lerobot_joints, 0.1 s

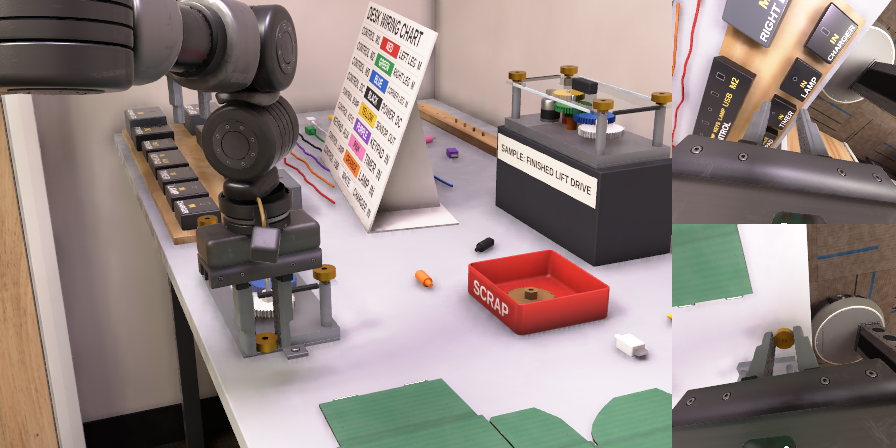R joints 114 64 -123 123 -75 3 -130, 406 -423 860, 0 1 -100, -100 -10 0, 25. L joints 119 29 -111 125 -70 17 -66, 434 192 953, 0 0 -100, -94 -33 0, 35. Torso joints 656. Base. Camera 251 -1207 1272, 27 90 -35, 95 -30 -3
{"right_j1.pos": 114.1, "right_j2.pos": 64.2, "right_j3.pos": -122.8, "right_j4.pos": 122.9, "right_j5.pos": -75.1, "right_j6.pos": 2.8, "right_j7.pos": -129.7, "right_grip.pos": 23, "left_j1.pos": 119.4, "left_j2.pos": 28.7, "left_j3.pos": -110.9, "left_j4.pos": 125.4, "left_j5.pos": -70.1, "left_j6.pos": 17.3, "left_j7.pos": -65.9, "left_grip.pos": 32, "t1.pos": 656.0, "forward.pos": 0.0, "left.pos": 0.0, "turn_left.pos": 0.0}

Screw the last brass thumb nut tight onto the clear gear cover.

{"right_j1.pos": 117.4, "right_j2.pos": 64.0, "right_j3.pos": -121.4, "right_j4.pos": 123.6, "right_j5.pos": -78.3, "right_j6.pos": 6.2, "right_j7.pos": -135.9, "right_grip.pos": 18, "left_j1.pos": 119.4, "left_j2.pos": 28.8, "left_j3.pos": -110.9, "left_j4.pos": 125.4, "left_j5.pos": -70.1, "left_j6.pos": 17.3, "left_j7.pos": -65.9, "left_grip.pos": 32, "t1.pos": 656.0, "forward.pos": 0.1, "left.pos": 0.0, "turn_left.pos": 0.0}
